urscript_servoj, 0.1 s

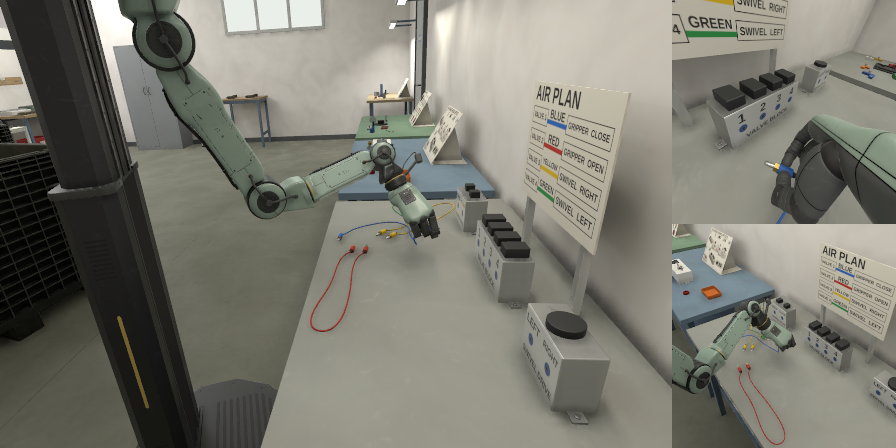R joints -6 19 89 -31 -89 100, 691 -44 874, 40 13 -91, 1 -99 -14, 0, tips 23 42 129, 25 68 131, 8 54 75, -13 52 67. Torso joints 686. Base. Camera 200 -975 1343, 21 90 -38, 97 -25 -5
servoj([-0.0970, 0.3244, 1.5470, -0.5472, -1.5463, 1.7407])
rq_move(255)
set_thumb([0.023, 0.042, 0.129])
set_index([0.025, 0.068, 0.131])
set_middle([0.008, 0.054, 0.075])
set_ring([-0.013, 0.052, 0.067])
set_torso([0.686])
set_base([0.000, 0.000, 0.0000])

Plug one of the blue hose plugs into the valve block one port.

servoj([-0.1038, 0.4486, 1.3243, -0.6176, -1.6184, 2.0138])
set_thumb([0.027, 0.069, 0.112])
set_index([0.030, 0.044, 0.113])
